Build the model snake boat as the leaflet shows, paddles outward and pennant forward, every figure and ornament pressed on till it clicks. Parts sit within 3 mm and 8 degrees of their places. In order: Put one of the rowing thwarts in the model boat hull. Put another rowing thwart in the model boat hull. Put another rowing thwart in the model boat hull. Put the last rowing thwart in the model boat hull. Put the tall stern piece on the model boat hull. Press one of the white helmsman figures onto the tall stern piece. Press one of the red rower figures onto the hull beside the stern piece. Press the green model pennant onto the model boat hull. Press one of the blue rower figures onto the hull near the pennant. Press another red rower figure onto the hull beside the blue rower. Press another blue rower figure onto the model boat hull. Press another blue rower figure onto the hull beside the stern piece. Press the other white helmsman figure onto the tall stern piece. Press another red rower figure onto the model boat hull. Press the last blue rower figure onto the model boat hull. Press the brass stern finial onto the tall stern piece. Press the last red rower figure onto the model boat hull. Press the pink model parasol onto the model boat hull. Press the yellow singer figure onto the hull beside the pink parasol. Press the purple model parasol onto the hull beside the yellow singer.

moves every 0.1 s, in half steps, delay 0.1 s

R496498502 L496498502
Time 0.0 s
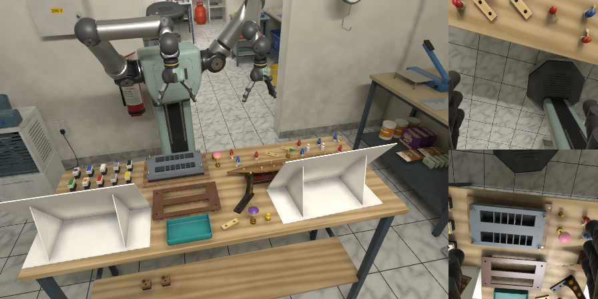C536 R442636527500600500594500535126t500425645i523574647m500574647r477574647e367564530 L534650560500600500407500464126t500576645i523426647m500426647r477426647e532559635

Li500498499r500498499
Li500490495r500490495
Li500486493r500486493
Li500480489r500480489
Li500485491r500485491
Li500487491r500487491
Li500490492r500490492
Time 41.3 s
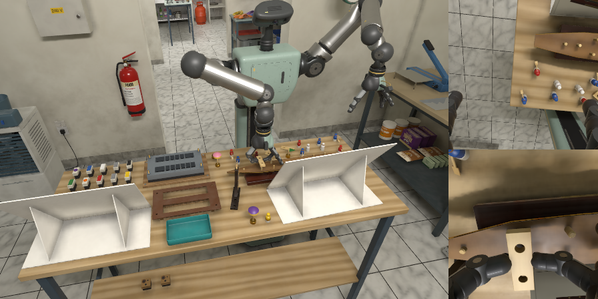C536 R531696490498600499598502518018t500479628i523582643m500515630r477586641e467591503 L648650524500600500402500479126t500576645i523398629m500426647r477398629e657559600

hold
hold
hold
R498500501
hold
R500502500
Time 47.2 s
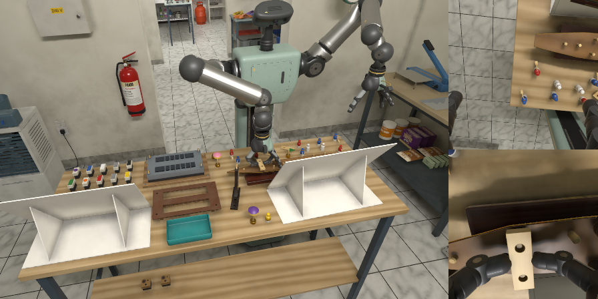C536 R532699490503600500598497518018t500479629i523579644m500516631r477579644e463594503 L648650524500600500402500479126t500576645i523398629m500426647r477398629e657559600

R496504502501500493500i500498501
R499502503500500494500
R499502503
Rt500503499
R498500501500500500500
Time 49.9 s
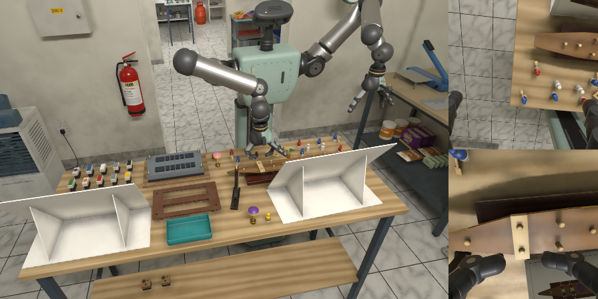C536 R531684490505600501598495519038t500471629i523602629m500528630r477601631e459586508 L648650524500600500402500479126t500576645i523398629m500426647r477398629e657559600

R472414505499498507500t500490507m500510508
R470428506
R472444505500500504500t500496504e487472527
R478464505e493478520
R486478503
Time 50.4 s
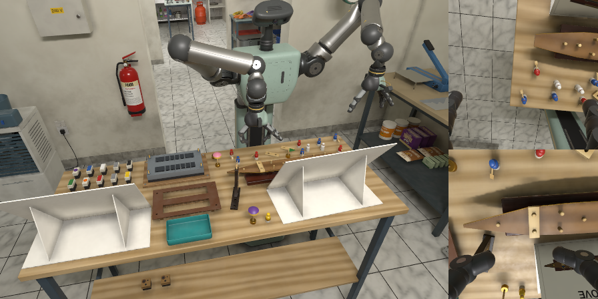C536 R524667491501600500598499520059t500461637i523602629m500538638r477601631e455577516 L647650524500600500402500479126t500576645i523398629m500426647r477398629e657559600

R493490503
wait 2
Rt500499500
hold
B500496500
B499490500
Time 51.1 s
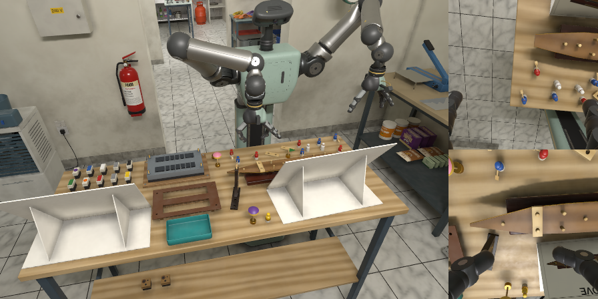C536 R523665491500600500598500520060t500460637i523602629m500538638r477601631e454577517 L647650524500600500402500479126t500576645i523398629m500426647r477398629e657559599

B498483500
B498475500
B498468500
B497462500
B496456500
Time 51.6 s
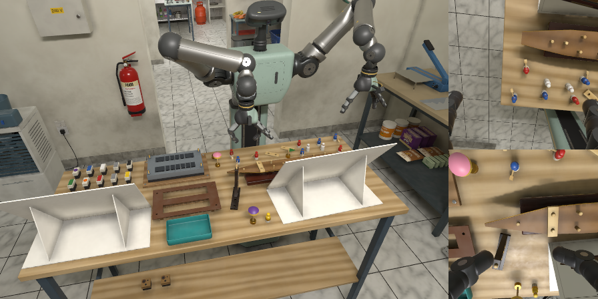C536 R510665489500600500598500520060t500460637i523602629m500538638r477601631e439577515 L635650523500600500402500479126t500576645i523398629m500426647r477398629e642559598

B496451500
B496446500
B495440500
B495438500
B495434500
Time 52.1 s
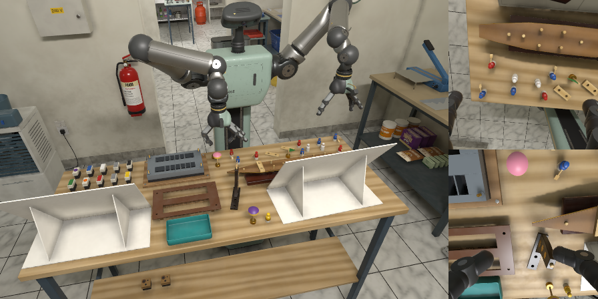C536 R481665485500600500598500520060t500460637i523602629m500538638r477601631e409577511 L606650519500600500402500479126t500576645i523398629m500426647r477398629e612559594

B494431500
B494431500
B494430499
B494427499
B495429500
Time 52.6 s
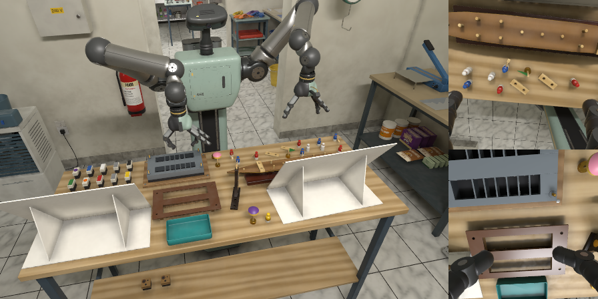C536 R443665481500600500598500520060t500460637i523602629m500538638r477601631e371577506 L568650514500600500402500479126t500576645i523398629m500426647r477398629e574559589

B495430500
B495431500
B495435500
B495437500
B495443500
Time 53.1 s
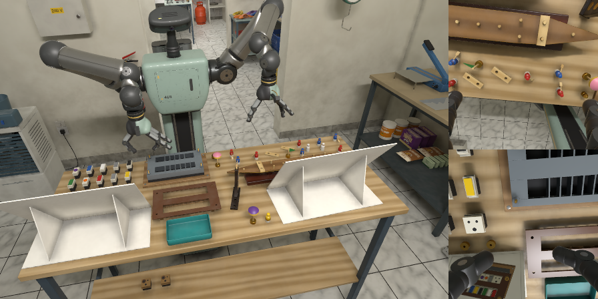C536 R406666476501600500598499520060t500460637i523602629m500538638r477601631e334577502 L530650509500600500402500479126t500576645i523398629m500426647r477398629e538559584

B495445500
B496451500
B496456500
B497463500
B498470500
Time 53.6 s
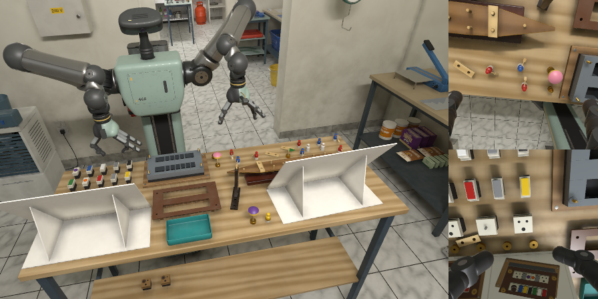C536 R379666472501600500598499520060t500460637i523602629m500538638r477601631e309577498 L503650506500600500402500479126t500576645i523398629m500426647r477398629e512559581

B498477500
B498483500
B499490500
hold
R503498503
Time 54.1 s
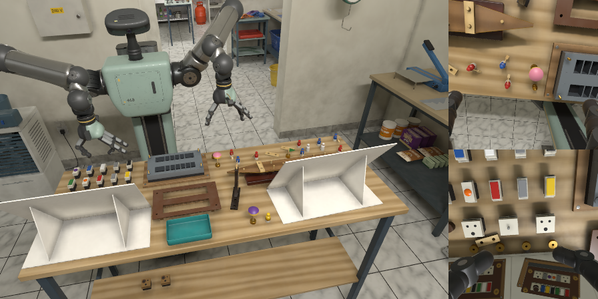C536 R369665471501600500598499520060t500460637i523602629m500538638r477601631e301577497 L493650504500600500402500479126t500576645i523398629m500426647r477398629e504559580

hold
hold
hold
hold
Rt500499501m500501501
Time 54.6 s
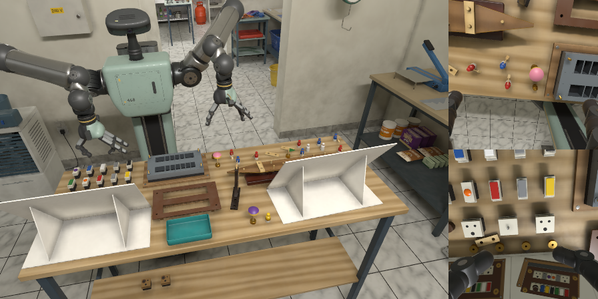C536 R370665471500600500598500520060t500460637i523602629m500538638r477601631e301577497 L494650504500600500402500479126t500576645i523398629m500426647r477398629e504559580

Rt500492505m500508505
Rt500480509m500520509
Rt500470508m500530508
Rt500473504m500527503
hold
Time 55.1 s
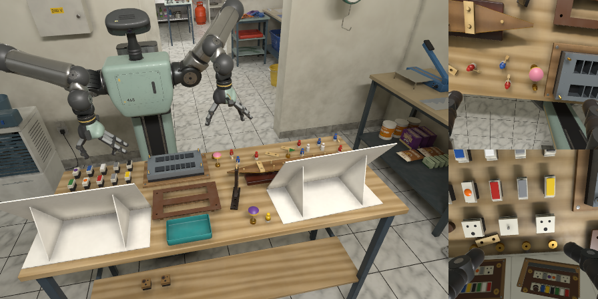C536 R370665471500600500598500520107t500438646i523602629m500563648r477601631e301577497 L494650504500600500402500479126t500576645i523398629m500426647r477398629e504559580

Rt500491499m500507499
Rt500496499
hold
Rt500502499m500496500r500502498
R496498502500496500500t500506500m500493500
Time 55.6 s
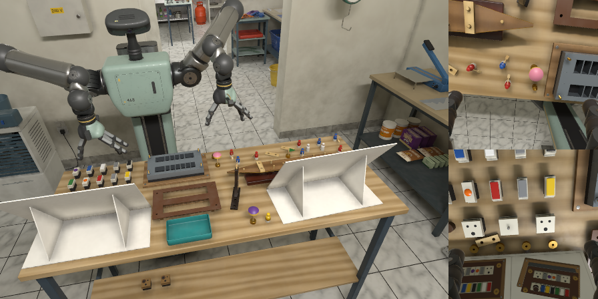C536 R370665471500600500598500520126t500425645i523602629m500574647r477601631e301577497 L494650504500600500402500479126t500576645i523398629m500426647r477398629e504559580

R495498498500490500500t500509500m500490500
R491500495500484500500t500510500m500490500r500502498
R489500494500478500500t500510500m500489500
R484498492500470500500t500508500m500489500
R483498490500464500500t500507500m500489500
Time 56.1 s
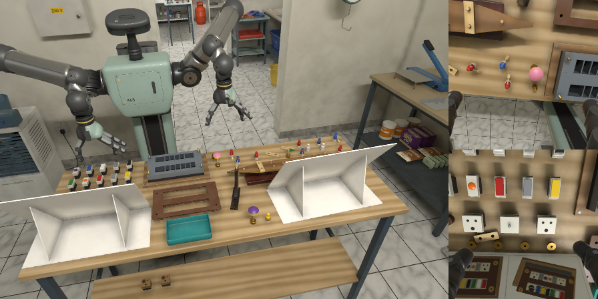C536 R368666470500600500594500534104t500438646i523602629m500559647r477600631e299577498 L494650504500600500402500479126t500576645i523398629m500426647r477398629e504559580

R482500488500462500500t500506500m500489500
R482502488500462500500t500506499m500489500
R483502490500462500500t500507499m500489500e494496507
R483502490499462498500t500508499m500489500
R485502489497462499500t500509500m500488500
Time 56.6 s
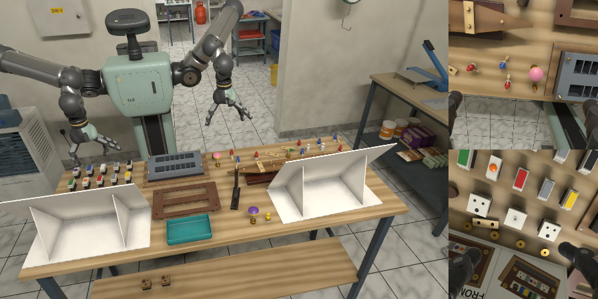C536 R363666466501600501576499565079t500447645i523602629m500543647r477600631e297577499 L494650504500600500402500479126t500576645i523398629m500426647r477398629e504559580

R485502489498462501500t500509500m500488500
R485502489500462500500t500509500m500488500
R485504491500462500500t500509500m500488500
R485504491500462500500t500509500m500488500
R485504491500462500500t500510500m500489500e503494501
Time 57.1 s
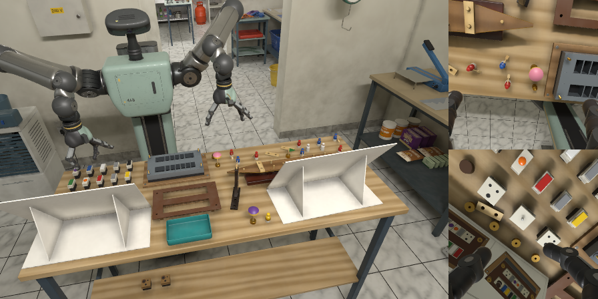C536 R359667463501600501548499588050t500458645i523602629m500526647r477600631e296578500 L494650504500600500402500479126t500576645i523398629m500426647r477398629e504559580

R485504491498462501500t500511500m500494500
R488504492498462501500t500512500m500496500
R488504492500462500500t500512500
R488504492500462500500t500513500
R491506493500462500500t500503499m500495498r500502498
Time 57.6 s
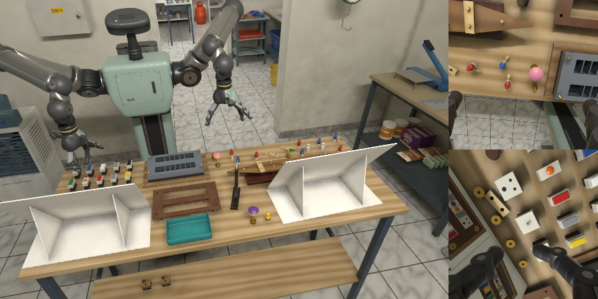C536 R356669460500600501513499599027t500473645i523602629m500517647r477600631e295577500 L494650504500600500402500479126t500576645i523398629m500426647r477398629e504559580

R491506493500462500500t500511496i500498502m500482492r500500499
R491504493500462500500t500502500i500500499m500500499r500502498
R491504493498462501500t500504501m500504502r500503497e505496502
R491506495498462501500t500500501m500508503e501504497
R491506495500462500500t500508497i500501499m500489496r500502498e494516492
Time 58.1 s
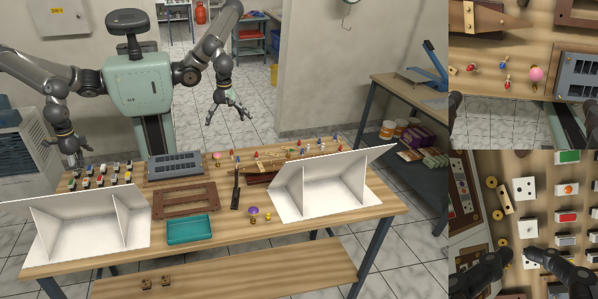C536 R353671457500600500477500597016t500480645i523599632m500514646r477599633e295577500 L494650504500600500402500479126t500576645i523398629m500426647r477398629e504559580

R493506494499462498500t500501500i500504496m500502501r500504496
R493508494500462500500i500504496
R493508494500462500500r500504496
R494508496500464500500t500499501
R494510496500462500500
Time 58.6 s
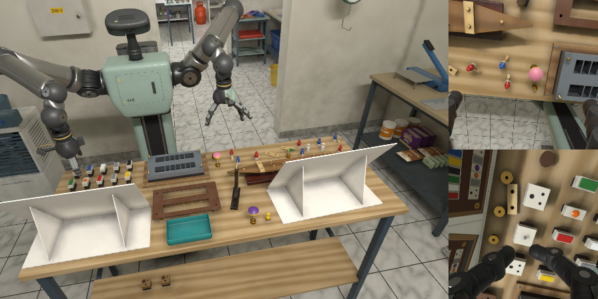C536 R352673455500600501443499582016t500482645i523598633m500515647r477598633e295579499 L494650504500600500402500479126t500576645i523398629m500426647r477398629e504559580

R493510494500462500500i500504496m500501500e496514491
R491512495498462501500e493518488
R491512495498462501500r500504496
R493512494500462500500
R494514496500462500500i500504496
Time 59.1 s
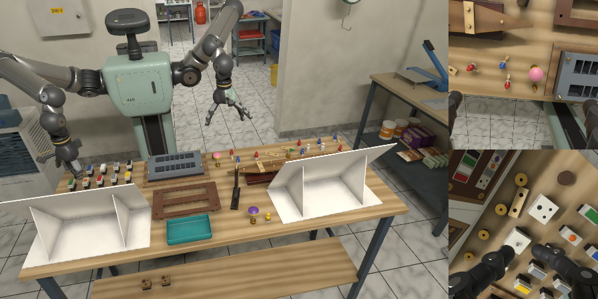C536 R350676453500600500418500557017t500482645i523598633m500516647r477597634e294582497 L494650504500600500402500479126t500576645i523398629m500426647r477398629e504559580

R494514496499462498500e498514494
R494514496499462498500e494522490
R494516496500462500500r500504497
R494516496500462500500i500504496
R494516496500462500500
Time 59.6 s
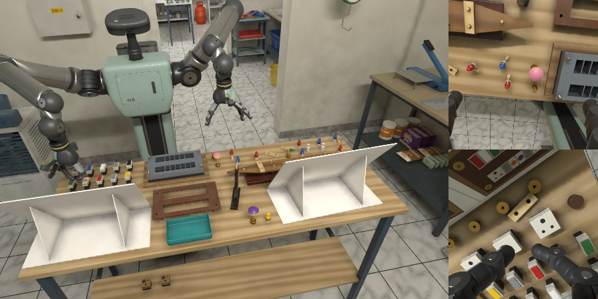C536 R348681451500600501403500523017t500482645i523598633m500517647r477598633e294585496 L494650504500600500402500479126t500576645i523398629m500426647r477398629e504559580

R496516495498464501500r500504496e498520490
R497518497498462501500e497524488
R495518498500462500500i500504496r500504497
R494516496500464500500
R497518497500462500500
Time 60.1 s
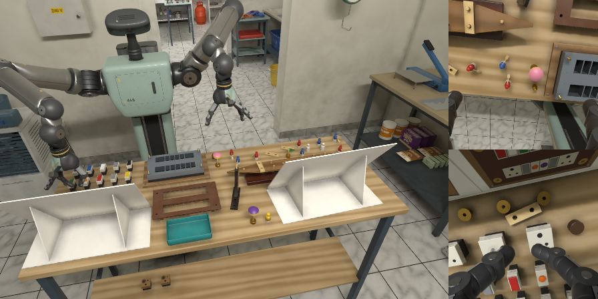C536 R347686450500600500401500487017t500482645i523597634m500517647r477601631e293589494 L494650504500600500402500479126t500576645i523398629m500426647r477398629e504559580

R499518498499462498500r500501499e495522489
R499518498499468498500e495526489
R497522497500480500500i500504497e501518491
R497522497498490501500
R499520498
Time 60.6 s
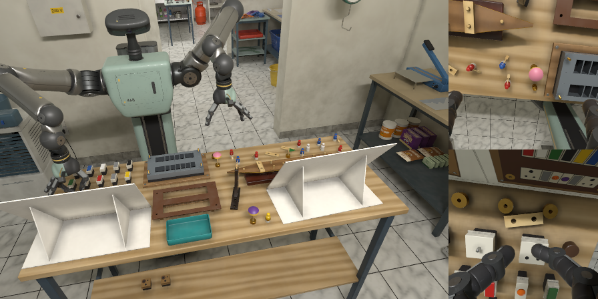C536 R347692448500600500408500461017t500482645i523598633m500517647r477602629e293593492 L494650504500600500402500479126t500576645i523398629m500426647r477398629e504559580

R500518500500498500500i500504496
R500516500
R500512500i500504497e499518492
R500506500e494522492
R498504501e498516494
